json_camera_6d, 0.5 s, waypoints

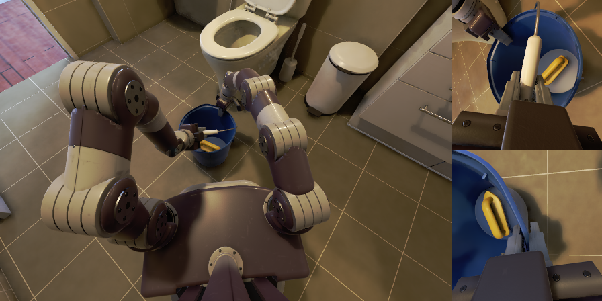R -22 -201 929, -22 41 88, 54 -70 46, 13. L -98 -74 736, 33 -25 91, 9 97 23, 23. Camera 972, 0 -45 -89
{"right": {"position": [-0.022, -0.201, 0.929], "rotation": [-0.813, -0.579, 0.062, 0.537, -0.705, 0.464], "gripper": 0.013}, "left": {"position": [-0.098, -0.074, 0.736], "rotation": [0.940, -0.011, -0.341, 0.094, 0.969, 0.229], "gripper": 0.023}}

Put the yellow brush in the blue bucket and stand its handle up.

{"right": {"position": [-0.022, -0.201, 0.929], "rotation": [-0.815, -0.577, 0.060, 0.534, -0.707, 0.463], "gripper": 0.009}, "left": {"position": [-0.102, -0.104, 0.732], "rotation": [0.940, -0.012, -0.342, 0.097, 0.968, 0.232], "gripper": 0.020}}
